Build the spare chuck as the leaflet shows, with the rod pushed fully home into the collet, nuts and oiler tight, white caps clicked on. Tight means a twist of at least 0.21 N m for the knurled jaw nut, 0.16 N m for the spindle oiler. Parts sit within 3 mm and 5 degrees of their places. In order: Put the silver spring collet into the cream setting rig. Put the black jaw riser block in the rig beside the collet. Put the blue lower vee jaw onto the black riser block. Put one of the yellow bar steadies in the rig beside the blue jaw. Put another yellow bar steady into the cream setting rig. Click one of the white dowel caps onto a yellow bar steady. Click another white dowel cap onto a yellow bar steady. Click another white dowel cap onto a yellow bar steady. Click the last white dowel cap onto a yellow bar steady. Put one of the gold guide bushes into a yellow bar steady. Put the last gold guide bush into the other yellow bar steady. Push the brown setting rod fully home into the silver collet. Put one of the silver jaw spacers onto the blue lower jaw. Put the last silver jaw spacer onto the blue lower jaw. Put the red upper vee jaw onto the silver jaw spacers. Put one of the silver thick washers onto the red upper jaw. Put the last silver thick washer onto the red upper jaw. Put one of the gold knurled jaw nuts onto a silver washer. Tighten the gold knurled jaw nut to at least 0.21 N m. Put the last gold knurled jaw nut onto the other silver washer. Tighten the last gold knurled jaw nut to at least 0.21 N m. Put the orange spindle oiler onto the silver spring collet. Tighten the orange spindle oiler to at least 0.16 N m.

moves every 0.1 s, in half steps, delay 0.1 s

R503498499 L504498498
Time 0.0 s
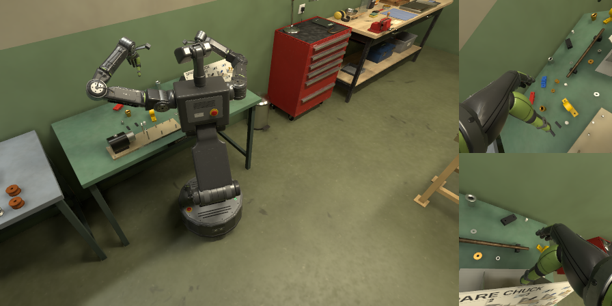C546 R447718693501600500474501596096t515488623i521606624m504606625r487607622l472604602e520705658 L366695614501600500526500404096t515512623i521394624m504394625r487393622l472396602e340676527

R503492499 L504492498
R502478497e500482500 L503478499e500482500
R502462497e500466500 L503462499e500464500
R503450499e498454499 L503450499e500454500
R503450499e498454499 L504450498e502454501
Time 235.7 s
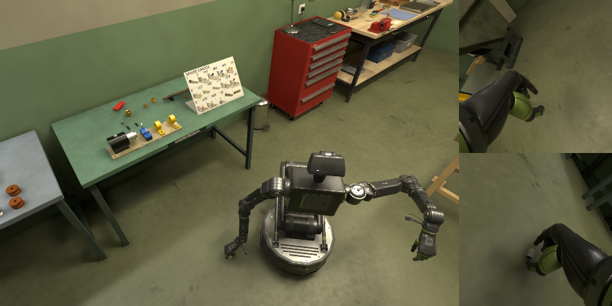C546 R504992458500600500408500461025t515519625i515575625m507544574r490540566l479539560e531874494 L734826386500600499529501596018t515476624i515431626m507456574r490459566l479461559e758800479

R502506500
R504510500
R502510498
R502508498
R500508500
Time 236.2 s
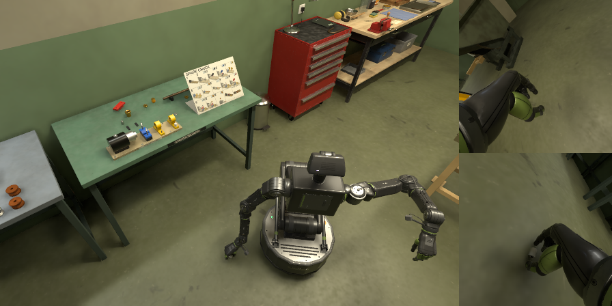C546 R505994457500600500408500460025t515519625i515575625m507544574r490540566l479539560e534876492 L734826386500600499529501596018t515476624i515431626m507456574r490459566l479461559e758800479

R500500500
hold
hold
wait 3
R500498502500498502500t500500499
R502498502t500506500i500495500
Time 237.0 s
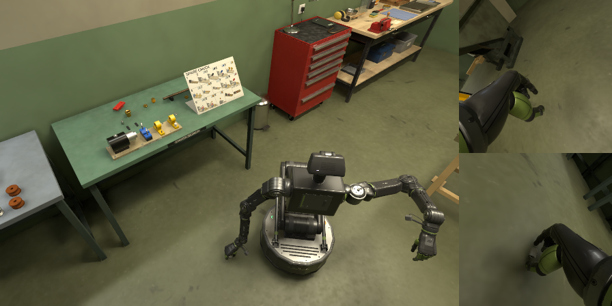C546 R505994457500600500409500459025t515519624i515575625m507544574r490540566l479539560e533876493 L734826386500600499529501596018t515476624i515431626m507456574r490459566l479461559e758800479

hold
R500498500i500495500
Rt500505500i500495500
Rt500505500i500495500
Rt500505500i500495500
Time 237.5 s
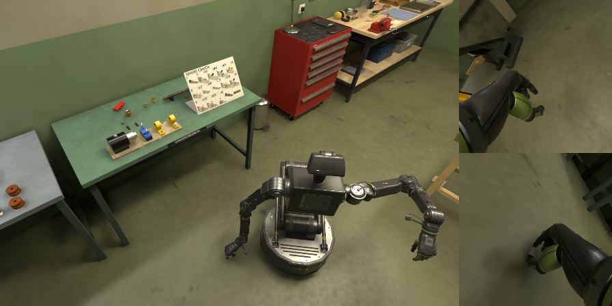C546 R505994458499600500409499459013t515527625i515567625m507544574r490540566l479539560e533875493 L734826386500600499529501596018t515476624i515431626m507456574r490459566l479461559e758800479

Rt500505500i500495500
Rt500505500i500495500
Rt500505500
Rt500505498i501495498
Rt501510496i502489496m500500497r500500497l500500498
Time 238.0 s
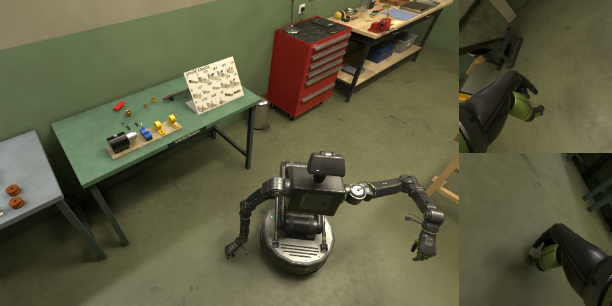C546 R505993458499600500409499459007t515531625i515563626m507544574r490540566l479539560e533875493 L734826386500600499529501596018t515476624i515431626m507456574r490459566l479461559e758800479

Rt501514495i502485495l501500497
Rm500500497r500500497
Rm500500497r500500497l501501497
Rm500500497r500500497
Rm500500497r500500497l500500498
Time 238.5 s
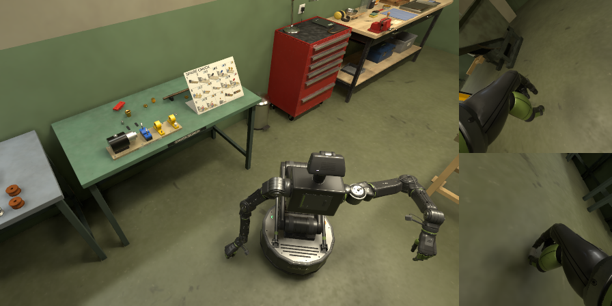C546 R505994458499600500409499459006t515532624i515562625m507544569r490540561l479540555e533875493 L734826386500600499529501596018t515476624i515431626m507456574r490459566l479461559e758800479

Rm500500497r500500497l500500498
hold
R500492498m500500497r500501498l500501498
R500484498500502498500
R500476498m500500497l500501498
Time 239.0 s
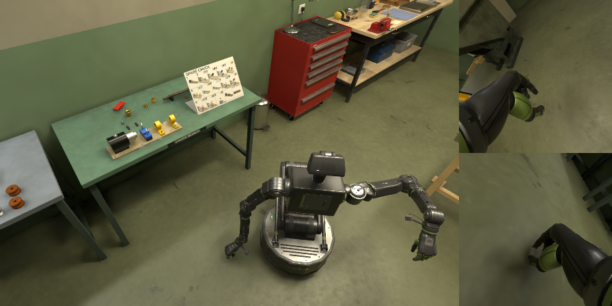C546 R505992457499600500409499459006t515532624i515562625m507544565r490541558l479540553e532874495 L734826386500600499529501596018t515476624i515431626m507456574r490459566l479461559e758800479

R500468500m500501498r499501499
R498458500
R498450500
R500448498r500501499l500501500
R500448500
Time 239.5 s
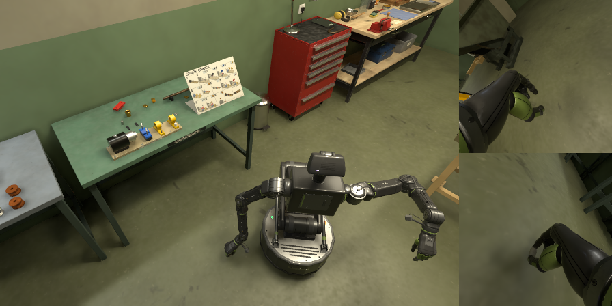C546 R505981457500600500408500460006t515532624i515562625m507545563r490542557l478541551e522865502 L734826386500600499529501596018t515476624i515431626m507456574r490459566l479461559e758800479

R500450500e463462512
R500458500
R500476500
R500492500
hold
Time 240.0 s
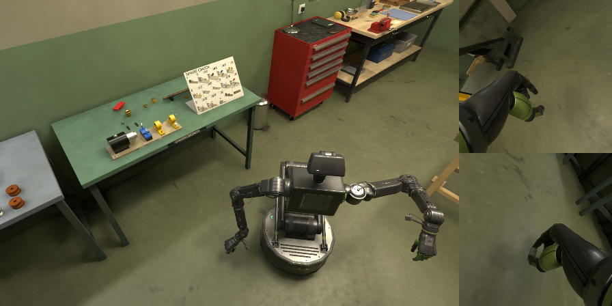C546 R505971457500600500408500460006t515532624i515562625m507545563r490542556l478542551e516858505 L734826386500600499529501596018t515476624i515431626m507456574r490459566l479461559e758800479

hold
R500500498
R501498492
R502496482
R502492470
R503488459e491502479
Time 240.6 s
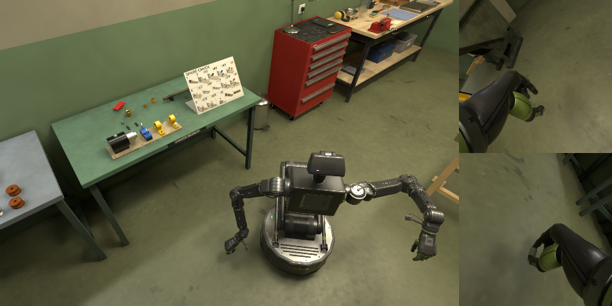C546 R505970454500600500408500460006t515532624i515562625m507545563r490542556l478542551e516859503 L734826386500600499529501596018t515476624i515431626m507456574r490459566l479461559e758800479

R504482447500498500500e489500471
R504478435e488500467
R505472425502498500500e490502463
R508466418502496500500e489500459
R512458412500496500500e487498455
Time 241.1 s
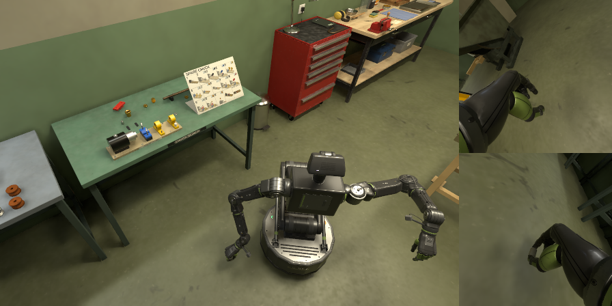C546 R506965437500600500409500458006t515532624i515562625m507545563r490542556l478542551e513859494 L734826386500600499529501596018t515476624i515431626m507456574r490459566l479461559e758800479

R515452404500496500500e486496449
R516442399500494500500e486494447
R520432397500492500500e485490445
R524424398500490500500e487486443
R528414398500486500500e485480441
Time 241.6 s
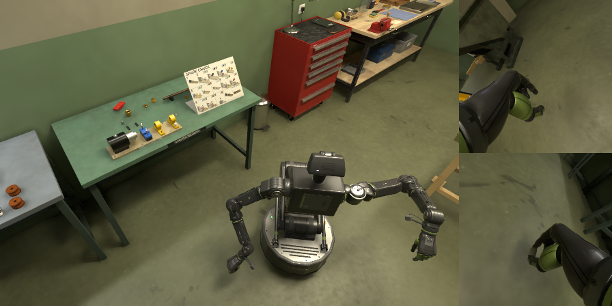C546 R511949410500600500412500453006t515532624i515562625m507545563r490542556l478542551e509857479 L734826386500600499529501596018t515476624i515431626m507456574r490459566l479461559e758800479

R531404402502484500500e483474440
R533394407502480500500e481466442
R534384415500476498500e480456448
R531374426500472498500e476446454
R529368438500468500500e471438463
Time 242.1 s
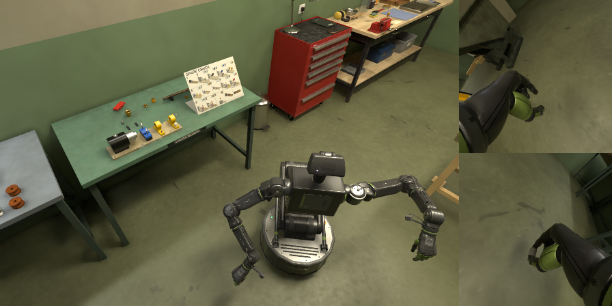C546 R521916384500600500424500435006t515532624i515562625m507545563r490542556l478542551e504847464 L734826386500600499529501596018t515476624i515431626m507456574r490459566l479461559e758800480

R527368455500462500500e469430475
R525368471502460498500e468424488
R520368484502458498500e470420502
R518374496500456500500e473422513
R517380508500456500500e477426523
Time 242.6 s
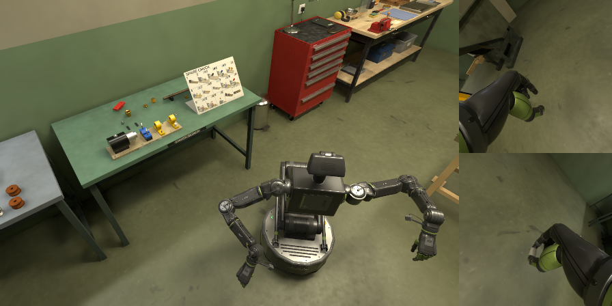C546 R527884376499600501450500413006t515532624i515562625m507545563r490542556l478542551e496826462 L734826386500600499529501596018t515476624i515431626m507456574r490459566l479461559e758800480

R516390516502456498500e480436533
R512396519500458498500e484442536
R511404521500460498500e490446531
R511412523502462498500e493462529
R509418525502462500500e493472529
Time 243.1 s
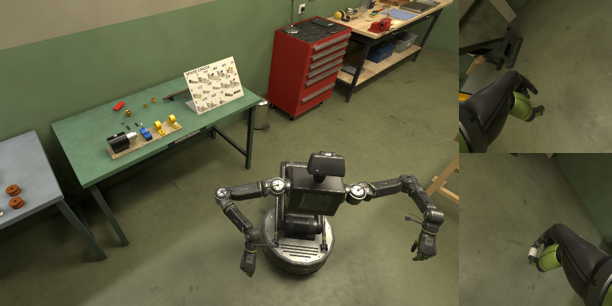C546 R531855382499600500488500401006t515532624i515562625m507545563r490542556l478542551e492811470 L734826386500600499529501596018t515476624i515431626m507456574r490459566l479461559e758800479

R509426525500464500500e495476525
R509432523500468498500e496480521
R509440523502470498500e498484514
R507448521502472500500e499488512
R507454521500474500500e499490510
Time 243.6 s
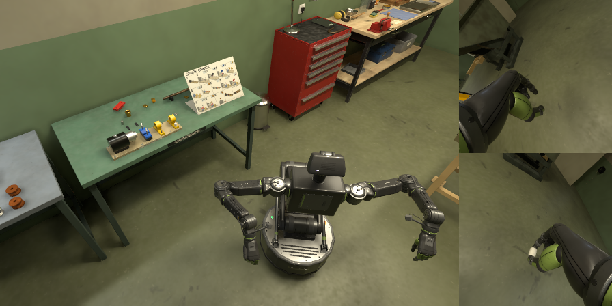C546 R533836389499600500519500402006t515532624i515562625m507545563r490542556l478542551e491806476 L734826386500600499529501596018t515476624i515431626m507456574r490459566l479461559e758799480

R506460519500478500500e499492508 Le498508498
R506468515502482500500e500496504
R505474511502486500500e500498502
R505482509502488500500e500496502
R503488506500492498500
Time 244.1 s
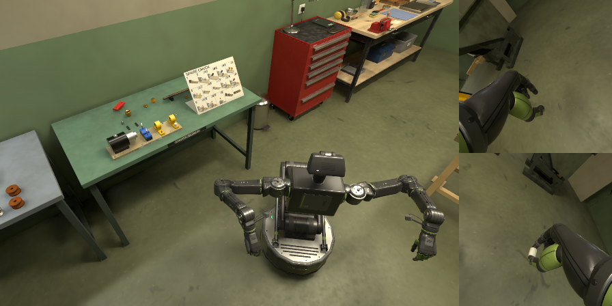C546 R535827394499600500537501407006t515532624i515562625m507545563r490542556l478542551e491804477 L734826386500600499529501596018t515476624i515431626m507456574r490459566l479461559e758801479

R500494502
R498498500500500500500t502513496r500501500
hold
hold
hold
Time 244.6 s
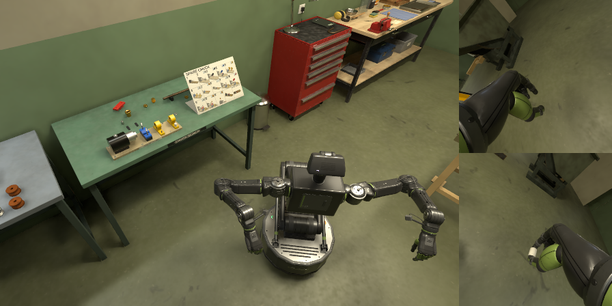C546 R535826394499600500539500408006t515532624i515562625m507545563r490543556l478542551e491804477 L734826386500600499529501596018t515476624i515431626m507456574r490459566l479461559e758800479

R500496498 L500496498
R500492498e500490498 L500490498e500490502
R500486498e500482500 L500484498e498482502
R500480498e500476500 L500478500e500476502
R500472498e500472500 L500474500e500472502
